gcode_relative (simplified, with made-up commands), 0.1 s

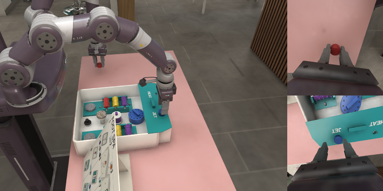R 557 -133 942, 0 0 -100, -2 100 0, 50. L 274 335 878, 0 1 -100, -99 16 0, 31. Base. Camera 380 -839 1637, 10 75 -66, 99 -13 0

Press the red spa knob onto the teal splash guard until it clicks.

T1 G91 G1 X-0.5 Y-10.2 Z7.3
T2 G91 G1 X10.4 Y-12.9 Z9.6 A-0.3 B-0.1 C-2.9 S0.0
